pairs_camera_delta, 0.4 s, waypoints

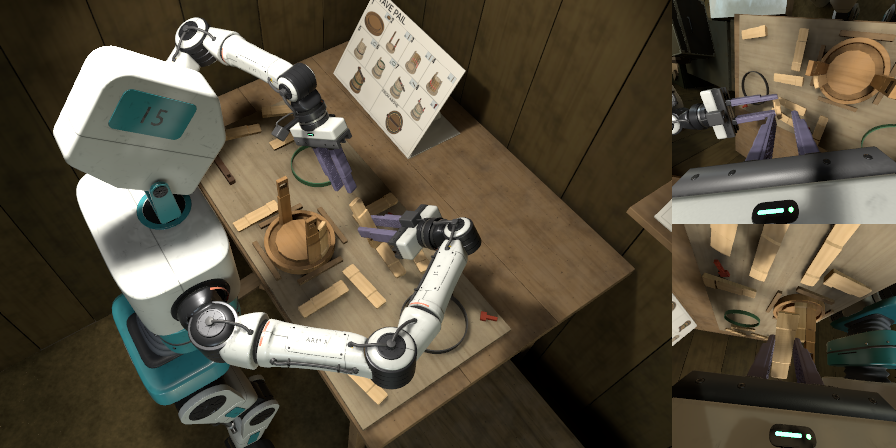R 77 5 1337, -67 -8 74, -61 63 -48, 32. L 18 -87 1291, 37 75 55, -72 -15 68, 30. Base. Camera 1299, 0 -56 -83

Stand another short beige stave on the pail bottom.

R: position x=-3 y=-14 z=+1 rotation rx=+2.2 ry=-1.6 rz=+0.8 grip=-10 | L: position x=+5 y=-8 z=-6 rotation rx=-1.4 ry=+2.1 rz=-1.2 | base forward=+0 left=+0 turn_left=+0.0
